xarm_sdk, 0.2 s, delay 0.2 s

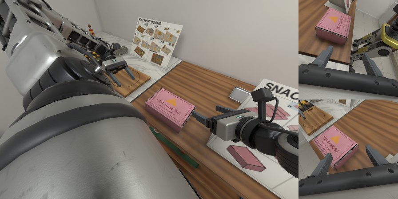R 369 114 989, 27 77 -57, 94 -33 0, 90. L 211 458 972, 17 -85 -50, -95 -27 14, 80. Base. Head 56 49. Camera 83 64 1287, 37 54 -76, 83 -56 0
right.set_servo_cartesian([369.1, 114.1, 989.3, 179.9, -55.0, 70.5])
right.set_gripper_position(692)
left.set_servo_cartesian([210.8, 457.9, 972.5, 164.5, -58.9, -60.6])
left.set_gripper_position(616)
base.move(0.0, 0.0, 0.0)
head.move(56.0, 49.2)

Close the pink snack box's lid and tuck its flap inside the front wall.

finish()
